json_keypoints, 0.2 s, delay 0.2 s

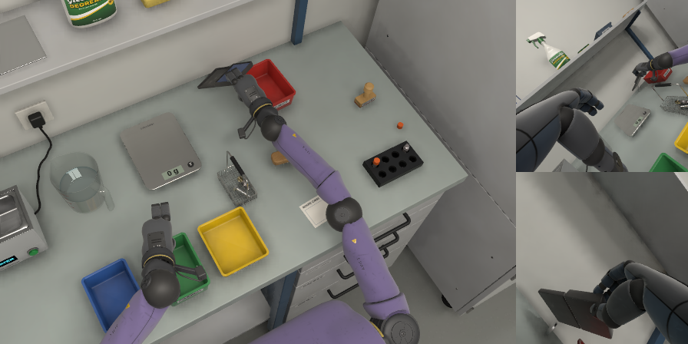R 955 -219 134, 82 -11 -57, 58 14 80, 10, tips 17 29 105, 26 54 106, 7 54 106. L 582 151 254, 43 -13 -89, -85 26 -45, 83, tips 16 11 104, 26 -92 107, 7 -92 107. Camera 78 245 1393, 41 -26 -87, -49 -87 4
{"right": {"points": [856.9, -206.4, 202.3, 946.2, -221.3, 122.0, 963.5, -217.1, 146.1], "thumb": [17.3, 28.6, 105.2], "index": [26.3, 54.1, 106.5], "middle": [7.2, 54.1, 106.5]}, "left": {"points": [530.4, 166.8, 361.2, 538.1, 164.4, 230.9, 625.8, 137.6, 277.0], "thumb": [16.5, 11.0, 104.1], "index": [26.3, -92.2, 106.8], "middle": [7.2, -92.2, 106.8]}}

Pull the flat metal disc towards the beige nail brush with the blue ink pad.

{"right": {"points": [851.2, -203.2, 198.3, 943.4, -217.4, 122.1, 955.0, -214.6, 138.2], "thumb": [19.8, 52.6, 95.1], "index": [26.3, 35.9, 97.6], "middle": [7.2, 43.2, 101.5]}, "left": {"points": [530.3, 167.0, 361.2, 538.1, 164.5, 231.0, 625.7, 137.7, 277.1], "thumb": [16.5, 11.1, 104.5], "index": [26.3, -92.4, 106.7], "middle": [7.2, -92.4, 106.7]}}
